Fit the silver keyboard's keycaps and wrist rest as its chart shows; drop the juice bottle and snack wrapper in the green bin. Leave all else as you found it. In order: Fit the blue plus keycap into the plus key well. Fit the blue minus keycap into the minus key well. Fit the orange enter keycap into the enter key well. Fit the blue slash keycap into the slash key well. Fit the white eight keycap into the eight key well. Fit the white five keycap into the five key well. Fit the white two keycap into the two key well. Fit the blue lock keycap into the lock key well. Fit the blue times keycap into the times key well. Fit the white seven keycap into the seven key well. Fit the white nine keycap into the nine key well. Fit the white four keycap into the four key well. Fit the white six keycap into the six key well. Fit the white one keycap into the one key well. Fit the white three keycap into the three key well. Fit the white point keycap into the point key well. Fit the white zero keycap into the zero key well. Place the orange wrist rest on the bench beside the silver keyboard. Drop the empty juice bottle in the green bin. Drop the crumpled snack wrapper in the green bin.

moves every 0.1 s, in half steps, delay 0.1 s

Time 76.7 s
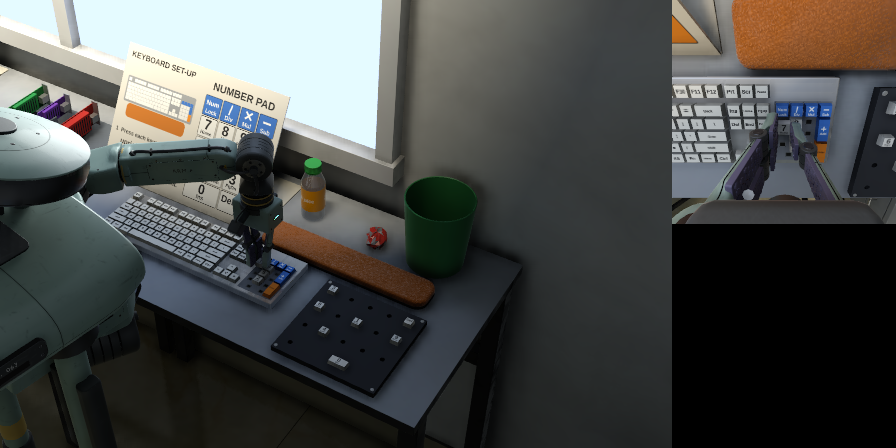C541 R462834609500600500586500448015e372781600

hold
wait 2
R500506500
R501510502
hold
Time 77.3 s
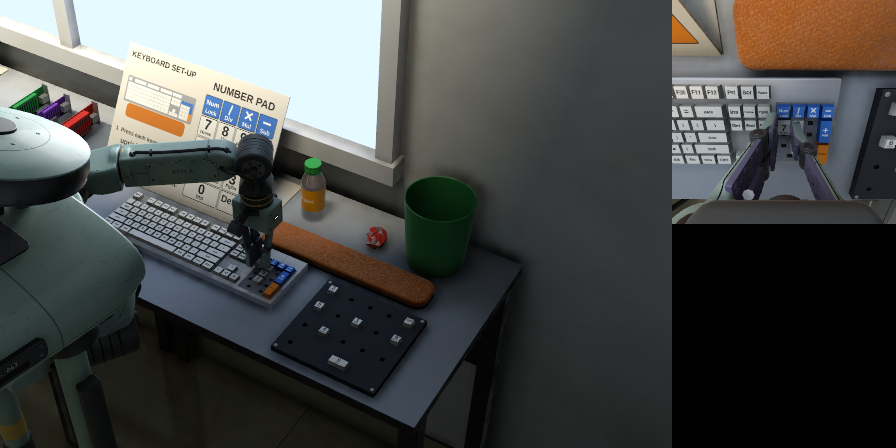C541 R462834609500600500586500448015e372781600

hold
hold
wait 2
R500502500500500500515
R500502500500500500512
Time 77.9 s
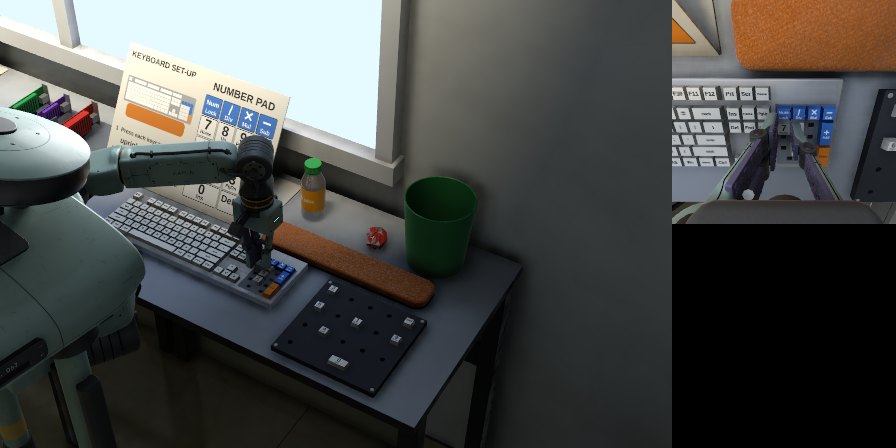C541 R462835609500600500586500448015e372782600

hold
hold
hold
hold
R498498504501500502500
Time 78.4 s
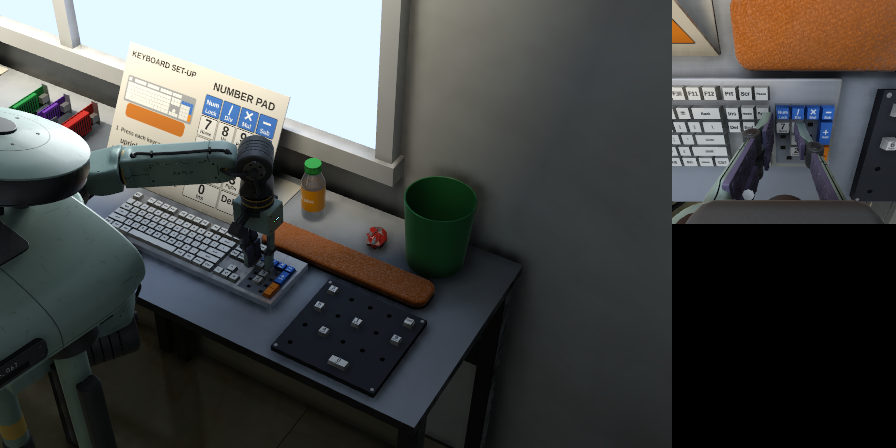C541 R462835609500600500586500448027e372782600

R496492505504500505500
R491490509504500509500
R484494512505500511500
R484504509506500508500
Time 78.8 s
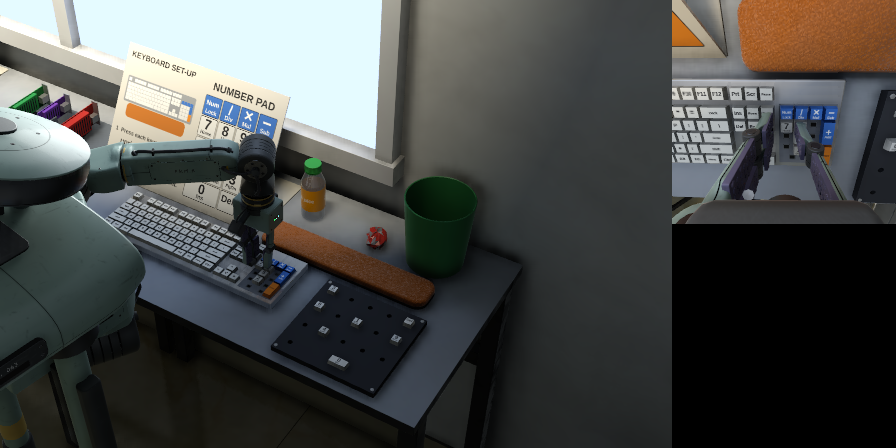C541 R461834610496600502585504448027e373780600

R491514504504500505500
R498506501
R498488501
R498480501
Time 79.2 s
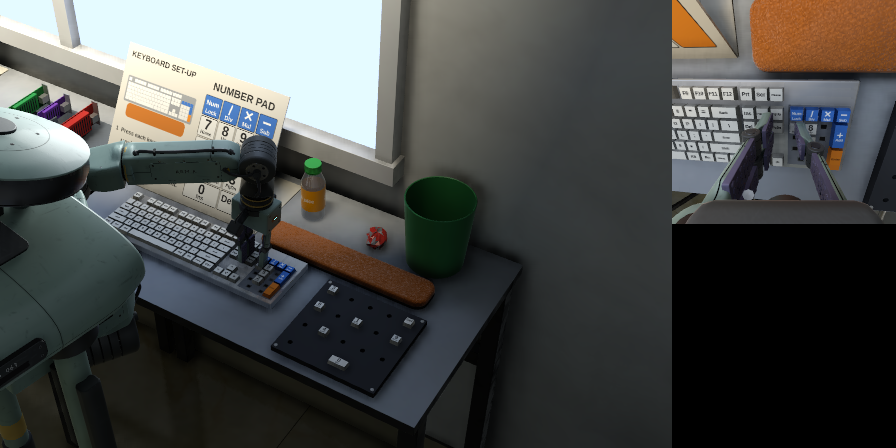C541 R459834611493600504585509448027e374779600

hold
R502496499
hold
R500500500
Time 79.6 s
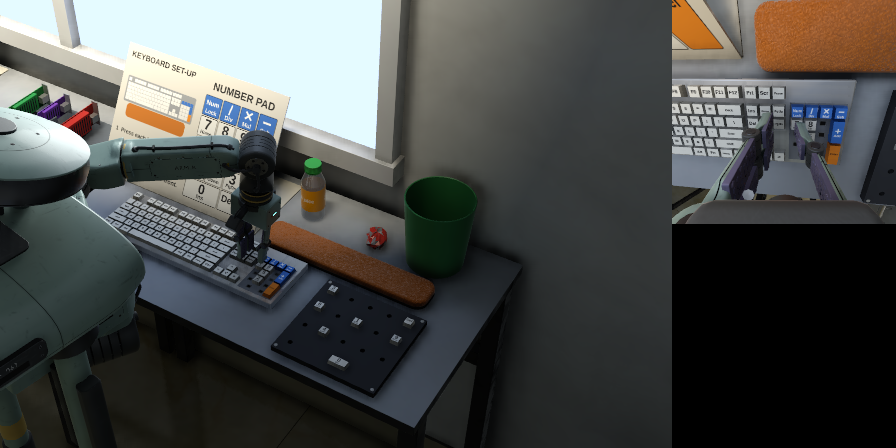C541 R459832612492600504585509448027e374778600

hold
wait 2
R510498493e507494503
R521496485e519490506
R542496469e538490512
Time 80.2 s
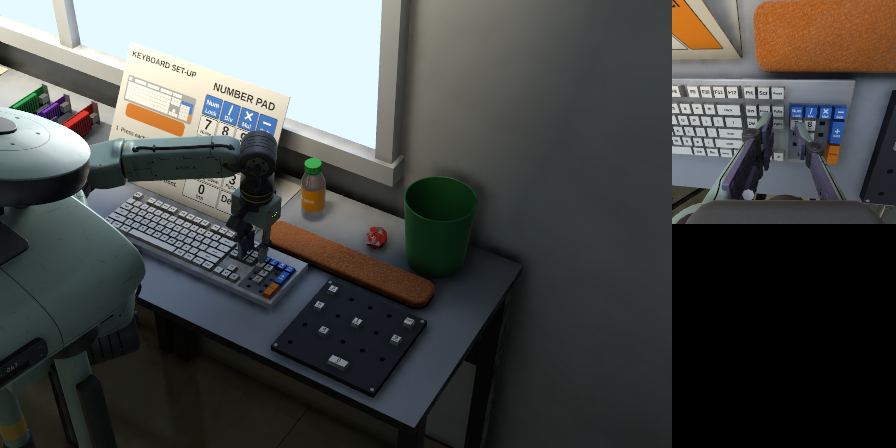C541 R459832611492600504585509448027e374777600

R561496458499500498500e556494516
R577498446498500497500e570500518
R584500442498500497500e579502517
R589502438496500495500e584500513
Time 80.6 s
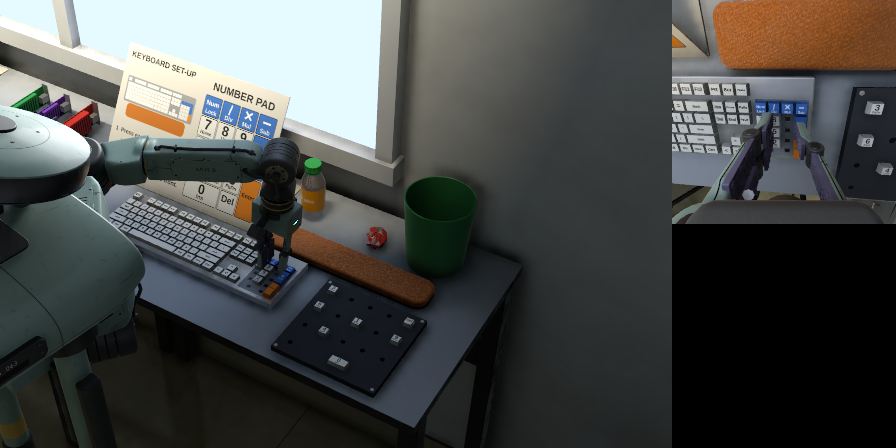C541 R471831603493600504585508448027e385776604

R591502434498500494500e586500509
R586502435498500494500e585504505
R585500436496500495500e584502501
R585498436496500495500e584500496
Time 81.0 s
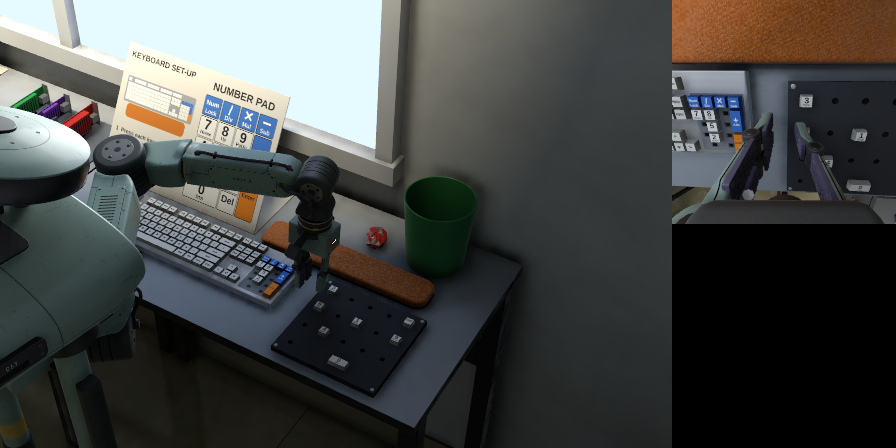C541 R490831589496600502585504448027e404776606

R583498435498502494500e589500490
R586500435e593502485
R587502437498500497500e594500479
R584504439e590500474
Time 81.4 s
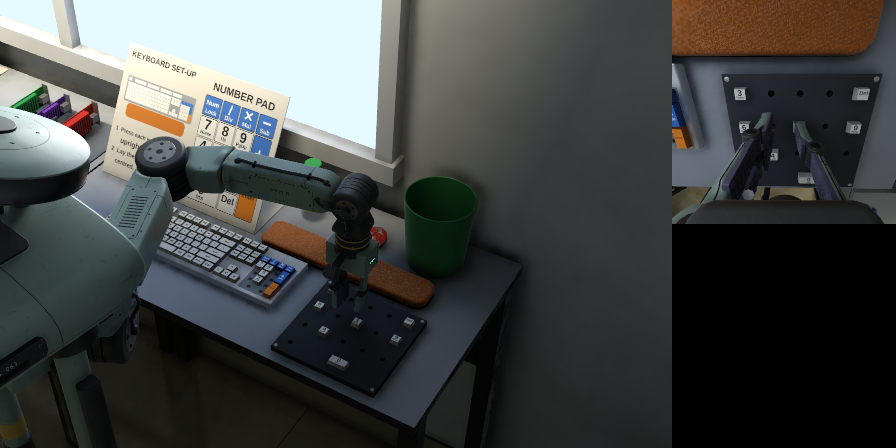C541 R508831575499600501585501448027e424776604

R577504442e585500471
R564514451
R545524467
R524528485
